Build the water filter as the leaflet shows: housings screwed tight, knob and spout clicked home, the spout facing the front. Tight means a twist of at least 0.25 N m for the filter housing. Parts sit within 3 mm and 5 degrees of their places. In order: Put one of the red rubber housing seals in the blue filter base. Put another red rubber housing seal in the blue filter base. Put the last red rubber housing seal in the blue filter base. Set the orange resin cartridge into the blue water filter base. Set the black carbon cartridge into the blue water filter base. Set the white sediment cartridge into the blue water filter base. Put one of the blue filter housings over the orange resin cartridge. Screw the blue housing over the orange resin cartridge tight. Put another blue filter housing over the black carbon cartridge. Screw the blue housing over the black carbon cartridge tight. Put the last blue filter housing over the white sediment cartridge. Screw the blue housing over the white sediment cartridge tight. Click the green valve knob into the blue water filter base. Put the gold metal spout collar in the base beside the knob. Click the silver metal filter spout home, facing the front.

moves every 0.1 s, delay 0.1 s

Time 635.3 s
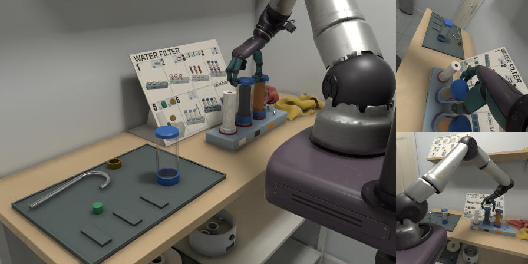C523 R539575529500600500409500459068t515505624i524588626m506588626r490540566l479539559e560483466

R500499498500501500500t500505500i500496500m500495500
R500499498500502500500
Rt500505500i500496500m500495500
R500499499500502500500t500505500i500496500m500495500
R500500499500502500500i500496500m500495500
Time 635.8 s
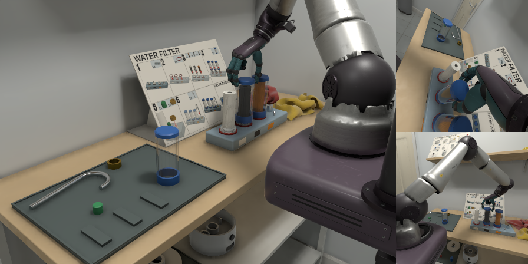C523 R539575529500600500408500460058t515510624i524583626m506583626r490540566l479539559e560483466

R500499499500503500500t500504500i500495500m500495500
Rt501500500i500500499m500499500
R501499499501506500500t501513499i499494499m500494498r500501499l500500499
R501500499501521500500t502527495i499488498m500488496r500500497l500500498
R501499499501540500500t503537491i498483498m500483495l501500497
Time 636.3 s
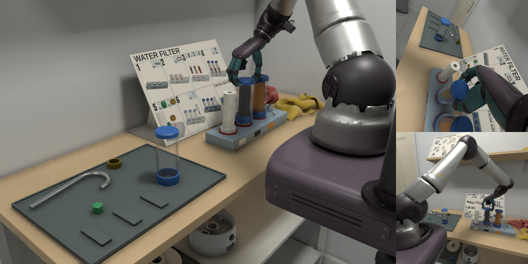C523 R539575529500600500406500465052t515513624i524580625m506579625r490540565l479539559e560482465

R500499499500555500500t503535491r500500497e496472466
R500499499500562501500t503536490i498481497m500481495r500500497l501501497
R500499499500565501500r500500497
R500499499501566501500r500500497l500500498
R500499498501566500500r500500497l500500498
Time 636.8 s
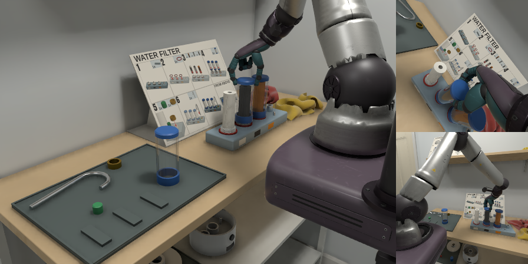C523 R539575529501600500407501536049t515514624i525579625m506578625r491540560l479540554e559473454

R500499498501565500500e477482459
R500499498501561500500
R500499499501556500500t505537490r499501499l500501499
R500500499501552500500
R499500499501549500500e425519472
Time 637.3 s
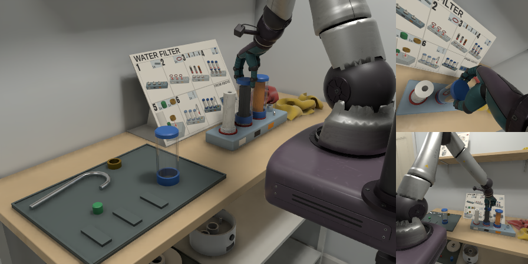C523 R539575529501600499463501593049t513514624i525579625m506578625r490540558l479540552e550466439

R499500499502547500500t506537490r500501499l500501499
R499499500502539499500
R499498500502526499500
Rr500502499
hold
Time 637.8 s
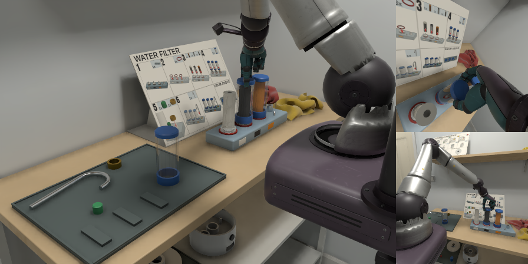C523 R539575529500600500515500599049t514514624i525579625m506578625r490541556l478541551e522476429

hold
R499499500
hold
Rt503519497i498491499m500491498
R499499500501499500500t501500500i500499500m500499500
R499500500500491500500t500498500i500502500m500502500
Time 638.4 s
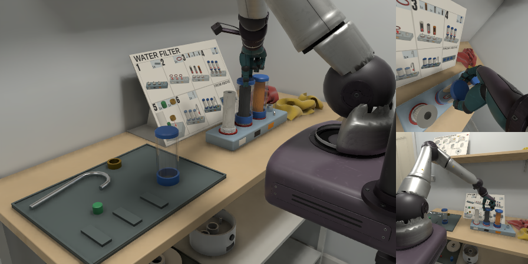C523 R539575529500600500518500598050t514513624i524579625m506578626r490543556l478541551e519478428

R499501499500478500500t500497500i500504500m500504500e547474514
R500500499500467500500t501491500i500510500m500510500r500499502l500499501
R501499500500459500500i500508500m500510499r500497503l501497503
R502496500501455500500t501496500i499504500m500505500r500498506l500498505
R501495500501453500500i499500500r500499504l500499503
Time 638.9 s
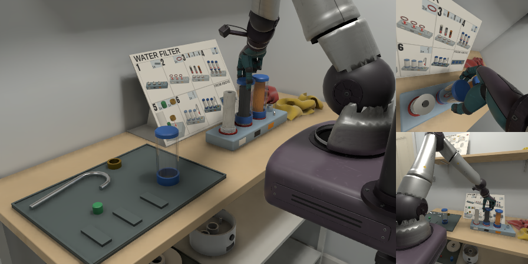C523 R539576528500600499485501599070t514504624i524589625m506589625r490541558l479539553e536469433

R500495500501448501500t500502500m500498500l500500502e553497526
R500496500501442501500i500499500r500500502l501500502e538506531
R500498500501436501500t500501500
R501499500501433501500r500500502
R501499500500432501500r500500502l500500502
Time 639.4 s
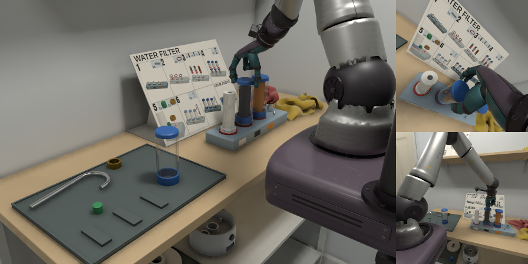C523 R539575529501600500423501563068t515505624i524588626m506588625r490540563l479539557e557467444

R502500499499432501500r500500502
R502500498499433501500r500500502
R503501498498433500500l500500501e504536544
R503500498499447500500
R503500498499466500500
